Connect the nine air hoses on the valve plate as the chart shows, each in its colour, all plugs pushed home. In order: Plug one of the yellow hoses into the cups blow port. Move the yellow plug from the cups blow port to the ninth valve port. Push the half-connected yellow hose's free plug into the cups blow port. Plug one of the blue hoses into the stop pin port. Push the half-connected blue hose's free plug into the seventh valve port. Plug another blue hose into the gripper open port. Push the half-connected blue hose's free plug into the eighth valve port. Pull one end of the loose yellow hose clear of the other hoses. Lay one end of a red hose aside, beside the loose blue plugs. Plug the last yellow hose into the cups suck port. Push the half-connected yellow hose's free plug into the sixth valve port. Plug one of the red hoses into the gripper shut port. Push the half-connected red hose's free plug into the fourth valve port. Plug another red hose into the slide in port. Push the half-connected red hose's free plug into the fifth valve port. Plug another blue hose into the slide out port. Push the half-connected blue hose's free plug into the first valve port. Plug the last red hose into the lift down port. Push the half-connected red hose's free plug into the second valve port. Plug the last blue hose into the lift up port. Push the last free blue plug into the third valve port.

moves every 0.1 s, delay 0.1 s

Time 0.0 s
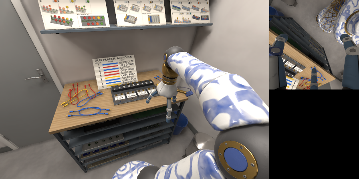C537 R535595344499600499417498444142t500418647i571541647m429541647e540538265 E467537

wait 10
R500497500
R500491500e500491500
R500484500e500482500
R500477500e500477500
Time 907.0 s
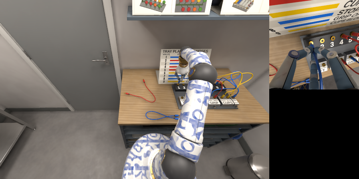C550 R595652410522598504577485438004t500488649i508504648m492504648e566571330 E500550

R500501500
R500504501
R501506501
R501506500
R501505498
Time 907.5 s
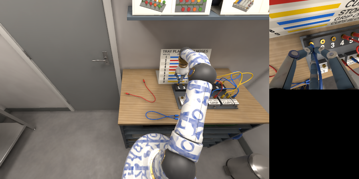C550 R595655410522598504577485438004t500488649i508504648m492504648e566572330 E500550

R501504497
R500503498
R500503499
R500500500
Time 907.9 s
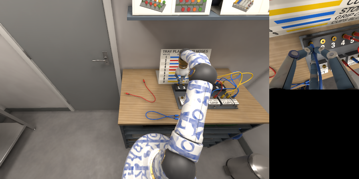C550 R595656410522597504577485438004t500488649i508504648m492505648e566572330 E500550

R500499500t500499498i501501499m501499498
Rt500496499i503502500
Rm501500498
Rt500498498i502501499m503499498
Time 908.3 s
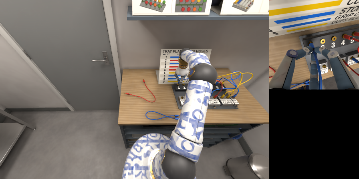C550 R595655410522598504577485438008t500485648i510506648m492504646e566572330 E500550

Rt500502497i498499498m502499499
Rt500506496i497498498m501499500
Rt500506499
Rt500504501
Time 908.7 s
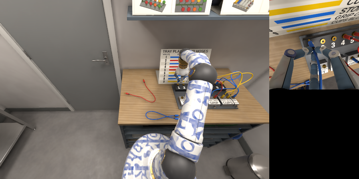C550 R595655410522598504577485438005t500488645i510506647m493504646e566572330 E500550

R500497500t500504501i496497499
R501492500t500504501i495497499
R501490500500500501500t500503501i495496498
R500494499t500501501i494494497
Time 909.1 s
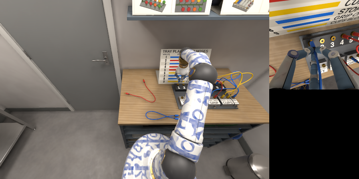C550 R595653410521598504577485438004t500490647i509507649m492505647e566571329 E500550

Rt500499501i494492496
R500499500t500497500
Rt500495500i495491496
hold
